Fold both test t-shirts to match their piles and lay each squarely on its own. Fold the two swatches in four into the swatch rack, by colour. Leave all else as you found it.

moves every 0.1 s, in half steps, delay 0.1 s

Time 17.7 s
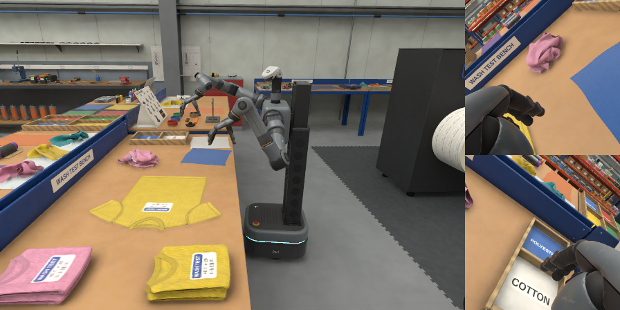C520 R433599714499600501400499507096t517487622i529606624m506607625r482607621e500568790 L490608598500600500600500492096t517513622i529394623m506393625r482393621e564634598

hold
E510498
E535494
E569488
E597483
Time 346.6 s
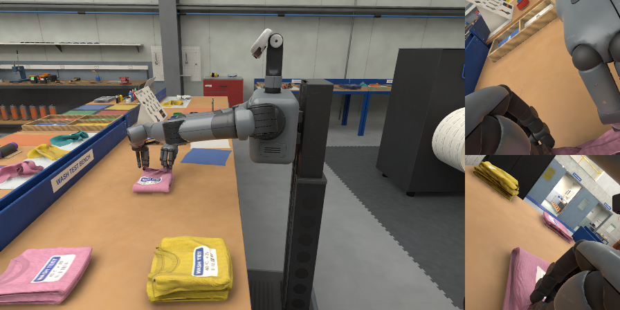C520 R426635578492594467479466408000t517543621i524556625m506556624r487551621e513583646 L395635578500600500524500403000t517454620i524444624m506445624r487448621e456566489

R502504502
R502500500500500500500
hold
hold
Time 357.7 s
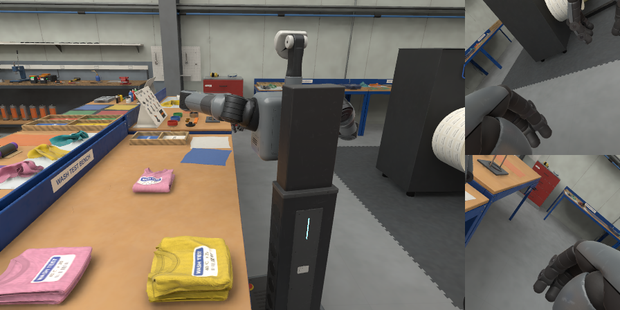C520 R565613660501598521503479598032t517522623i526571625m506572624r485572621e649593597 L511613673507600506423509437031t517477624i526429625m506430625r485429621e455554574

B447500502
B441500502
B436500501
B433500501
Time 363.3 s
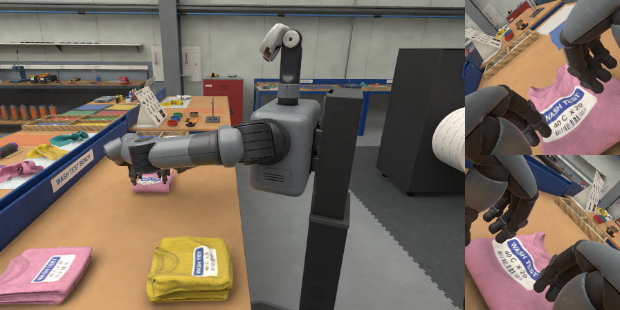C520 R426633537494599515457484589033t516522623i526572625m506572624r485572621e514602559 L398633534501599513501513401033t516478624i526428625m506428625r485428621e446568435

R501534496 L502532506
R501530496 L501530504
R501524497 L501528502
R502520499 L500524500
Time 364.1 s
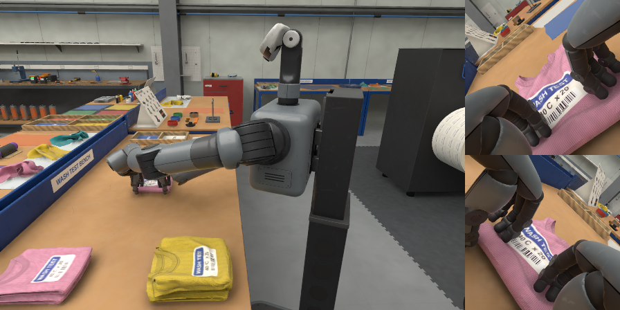C520 R426644536494599516458483589034t516522623i526572625m506572624r485572621e516605557 L398644535500599513501513401033t516478624i526428625m506428625r485428621e449574440

hold
R500506500
hold
Rm500500501
Rt501499501
Rt500501500i500497500m500498500r500497500 Lt500498500i500501500m500502500r500502500
R499506503t500503500i500498500m500499500r501494500 Lt501495499i500503499m500501499r501507500
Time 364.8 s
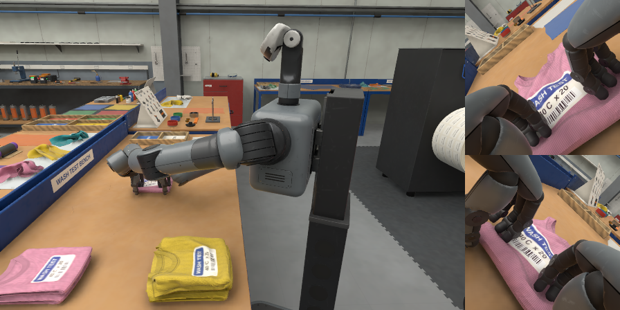C520 R426645536494599516458483589034t517522623i526572625m506572625r485573621e516605556 L398644535500599513501513401033t516478624i526429625m506428625r485428621e449575440

Rt501510498i500494499m500497499 L498506501t500498500i500502500m500502500r500502500
Rt502516497i499491498m500495499r500496500 Lt500497500i500502500m500501500r500504500
Rt501514497i499491498m500495499r500497500 Lt500494499i500504499m500502500
Rt500502500i500496500m500498500r500497500 Lt501491498i500505499m500502500r500504500
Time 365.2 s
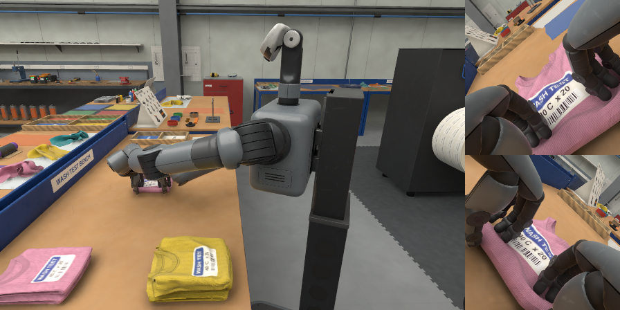C520 R426645537494599516458483589018t518534621i525567624m506568624r486567621e516605557 L398644536500599513501513401028t517474623i526431625m506430624r486433621e449575440

Rt499498501i500498500m500498500r500497500 Lt501492498i500505499m500503500
Rt500499501i500497500m500497500r500497500 Lt501489497i499508498m500504499
Rt500503500i500496500r500497500 Lt501486496i499510498m500505499r500501500
Rt501511497i499492498m500495499r500497500 Lt502481493i499513496m500507498r500502500
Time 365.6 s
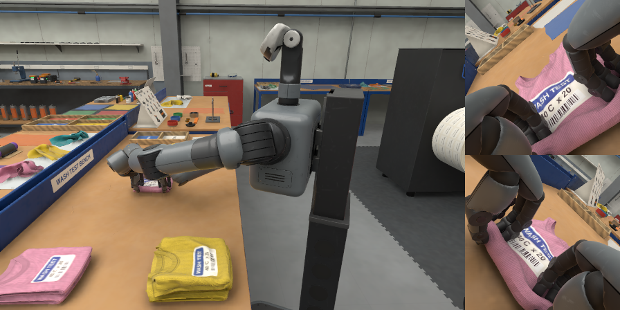C520 R426645537494599516458483589014t518535622i525564624m506566624r486563621e516605557 L398644536500599513501513401011t518462620i525437623m506433623r486436621e449575440

R498504501t501514495i499490497m500494498r500497500 L497506499t502482492i499513496m500508498r500502500
Rt502516494i499489497m500493498r500497500 Lt502483493i499513496m500508498r500503500
Rt501511496 L497506499
R500506500t501513495i499489497m500494499r500498499 Lt502483492i499515495m500507498r500503500
R501506502t502518492i499486495m500492498r500497499 L497506499t502481491i499516494m500509497r500503500
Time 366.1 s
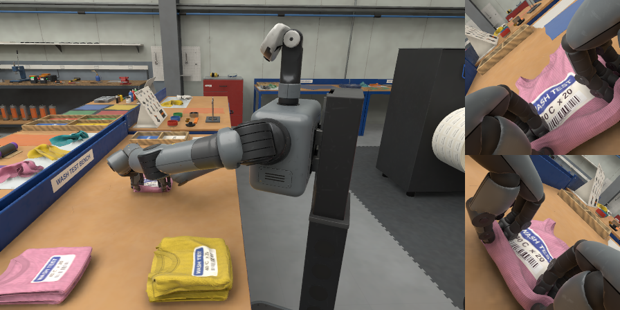C520 R426645537494599516458483589004t518541621i525560623m506562623r486560622e516605557 L398644536500599513501513401004t518458620i525438623m506436623r486439621e449575441

Rt502520491i499485495m500492498 L498506501
R501506502t503522489i499484494m500491497r500497500 Lt502480490i499517494r500502500
Rt503523489r500497500
R501508502i499483494m500491497
Rr500497500 L496508501t503479490m500509497
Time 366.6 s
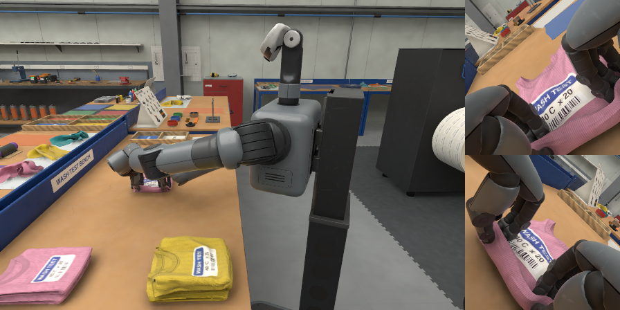C520 R426645537493599516458483589002t518541621i525560624m506560624r486558621e516605557 L398644536500599513501513401003t518458620i525439624m506437623r486442621e450575441

R499508503t503524488m500490496
R499508503i499482493r500497499 Li499517494r500501500
Rt503525488 Lt503478490m500509497
hold
R501508502m500490496 L498508501i499518493r500501500
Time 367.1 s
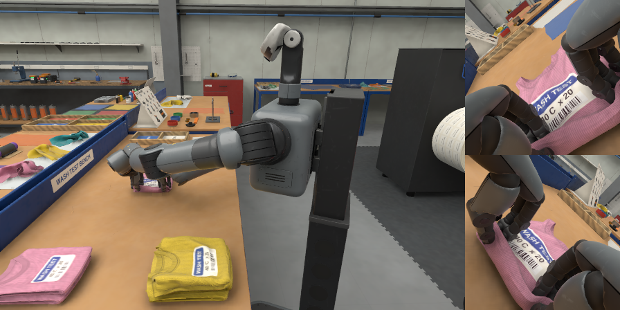C520 R426644537493599516458483589002t518541621i525559624m506560624r487556621e516605557 L398644537500599513501513401003t518458621i525439624m506438624r487443621e450575442

Rr500498500 Lt503477489m500510497
Rt503526487 Lr500501500
Ri498482492 Li498519493m500510496r500501500
Lt503476489
Rr500498499 Lr500501500
L497508499t503475488m500510496
Li498520492r500501500
hold
R501506502 L498506501m500511496
R501496502502500499500 L498496501
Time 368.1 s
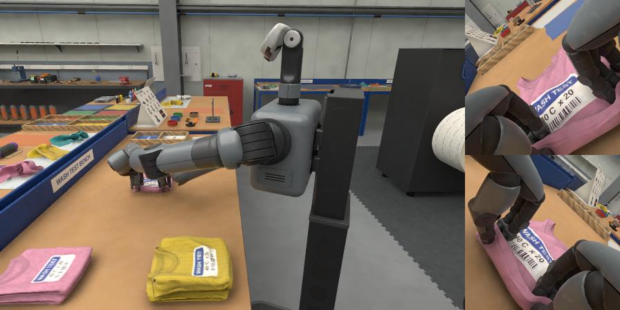C520 R426644537493599516458483589002t518541621i525559624m506559624r487555621e516605557 L398644537500599513501513401003t518459621i525440625m506439625r487446621e450575442

R501484504504500501500e496490508 L497484503500500500500
R501466504508500504500m500490496 L497468505t503474487r500501500
R502452506510498505500 L498452507503498501500
R501448510512498504500 L501448510e490470489
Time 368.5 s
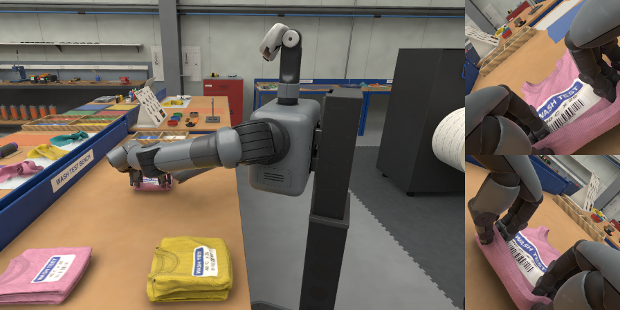C520 R426639538492598520458478588001t518541621i525559624m506559624r487554621e515603558 L397639538500599513501513401002t518459621i525440625m506440625r487446621e449573441

R501450515512498504500i498481492r500499500 L503450514503500501500e492468496
R499452517510498505500 L500450519504498499500m500511495
R499454523508498506500m500489496 L499452522504498499500
R503454527508498504500 L500452525504498501500i498521491
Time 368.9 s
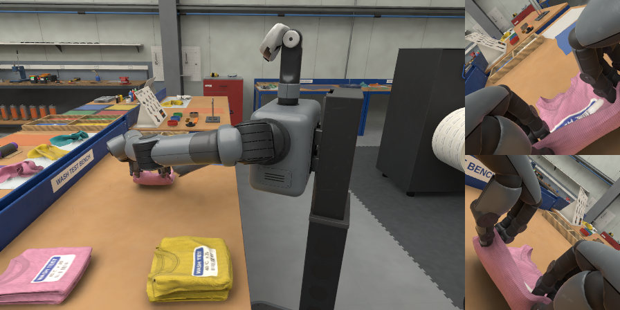C520 R426628541487595528458470586001t518541621i525559625m506559624r487554621e515600561 L397628541500599516503516401002t518459621i525440625m506440625r487447621e447567439

R506452530508500504500r500499500e502478525 L501452527504498501500
R503452527509500503500t503526487m500489495 L501452527504500501500
R501454523509498503500 L499454523504500501500
R501456516508498504500 L499454515504498501500
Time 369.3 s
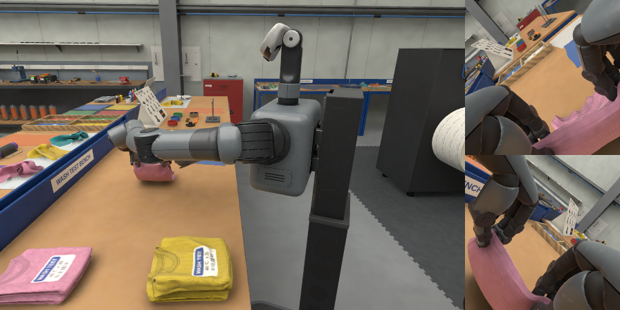C520 R426618548485593533458463583001t518541621i525559625m506559625r487553621e515596566 L398618547499598519503519402002t518459621i525440625m506440625r487447621e447563442

R500454513508496506500 L498452507506494500500
R502450506508490504500 L500448500506490500500
R503448503508486504500t503526487 L503448495507486502500e487462467
R503446503506482504500 L503446491507482502500
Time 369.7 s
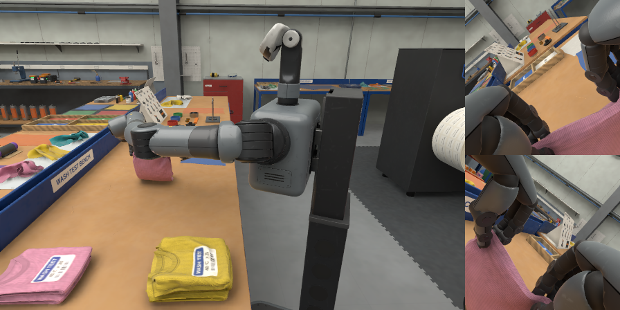C520 R426608550480590538455457578001t518542621i525559625m506559625r487553621e516593569 L397607548498597523509523403002t518459621i525440625m506440625r487447621e446559440

R503446503506482504500i498480492e512474530 L504446486506482500500
R505446503505482503500e511472528 L504448482506482500500
R503448501505482503500r500499500e512476523 L506450479507482502500
R501452502506482504500e513480521 L506452479507482502500
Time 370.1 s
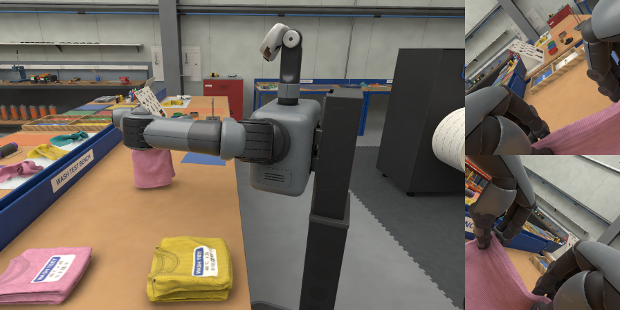C520 R426596551472588538446453570001t518542621i525559625m506559625r487553621e518587575 L398596545493596527522528406002t518458621i525439625m506440625r487447621e444549431

R502458499506482504500e515482520 L508456480506482500500
R502462499503480503500e518482521 L508462478506480500500
R499466498501478502500e520482523 L507466477505478503500
R498466494501476502500t503526487m500489495 L508466472505478503500
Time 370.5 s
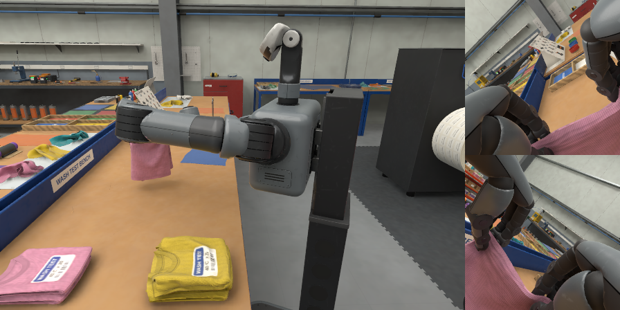C520 R426587551464586536438449560001t518542621i525559625m506559625r487552621e521583580 L399587541488595530535533412002t517458621i525439625m506440625r487447621e444542422

R497466491501476502500 L508468468505476503500
R498468488501476502500 L509472463505476503500
R499472484501476502500 L508474461508476504500
R498474482501476502500 L507476460508476504500
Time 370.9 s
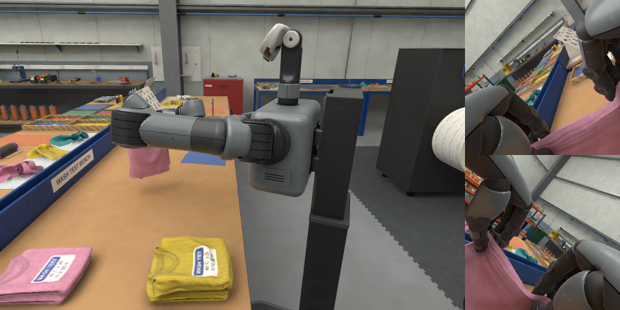C520 R425580548457585530429448547001t519542622i525559625m506558625r487552621e525580584 L401580533480593531549537421002t517458621i525439625m506440625r487447621e445542413

R498476482501478502500 L509478459505478503500
R497482484501482502500i498479491 L508482466503482501500
R498488488501486502500 L507490477503488501500
L505496490
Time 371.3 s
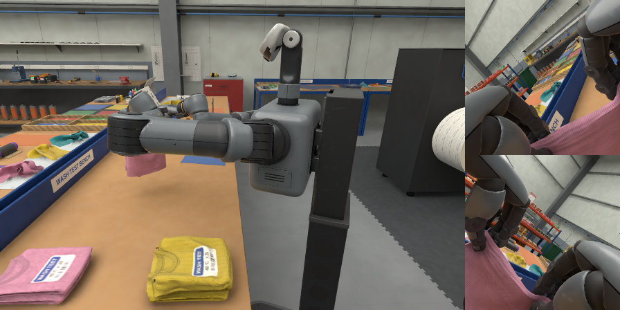C520 R425575544452585523423447536001t519542622i525559625m506558625r487552621e528578585 L403575525473591531559541431002t516458621i525439625m506439625r487447621e446543405

L501500496500498500500
hold
hold
hold
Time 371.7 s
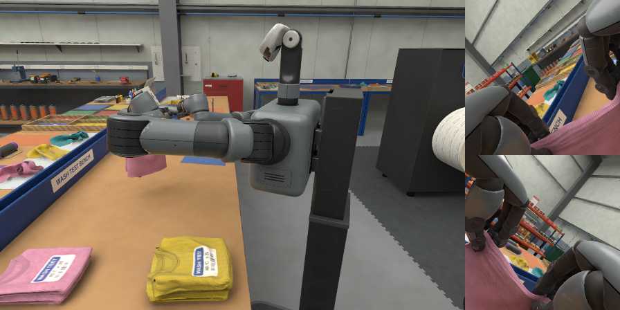C520 R424575544452585522423447534001t519542622i525559625m506558625r487552621e528578586 L403575525473591531560541432002t516458621i525439625m506439625r487447621e446544404

hold
hold
R499500498 B500500501
B500500508
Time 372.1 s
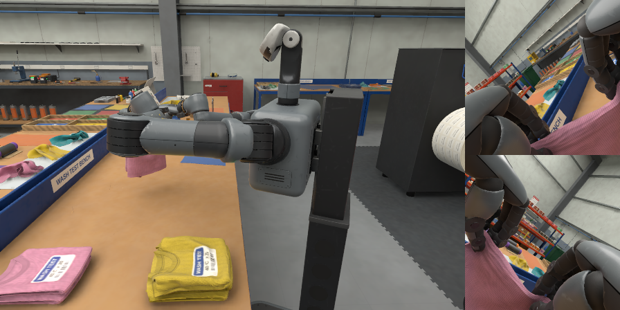C520 R424575544452585522423447535001t519542622i525559625m506558625r487552621e528578586 L403575525473591531560541432002t516458621i525439625m506439625r487447621e446544404

L499500498 B500500522
L499500496 B500500538
R498498494 L498500492 B500500551
R498498492502498499500 B500500561
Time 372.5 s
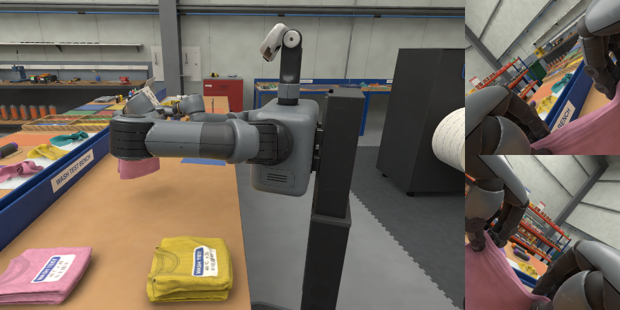C520 R419575534450585518420447529001t519542622i525559625m506558625r487552621e521578584 L399575513470591529565541436002t516458621i525440625m506439625r487447621e450544398

R499500494 B500500568
L502498498500498500500 B500500572
B500500575
B500500574
